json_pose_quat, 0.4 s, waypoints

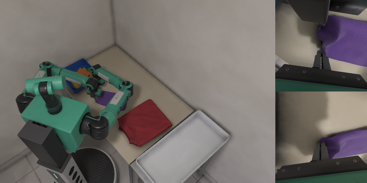R 557 43 17, -31 -12 -94, 11 -99 9, 2. L 465 18 40, 7 1 -100, 10 -100 -1, 4. Base. Camera -449 -680 1543, 58 21 -79, 34 -94 0
{"right": {"position": [0.557, 0.043, 0.017], "rotation": [0.055, 0.984, 0.046, -0.160], "gripper": 0.002}, "left": {"position": [0.465, 0.018, 0.040], "rotation": [0.005, -0.998, -0.048, -0.033], "gripper": 0.004}, "base": [0.000, 0.000, 0.000]}

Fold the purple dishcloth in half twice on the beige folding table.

{"right": {"position": [0.558, 0.041, 0.027], "rotation": [0.031, 0.985, 0.046, -0.165], "gripper": 0.001}, "left": {"gripper": 0.006}}
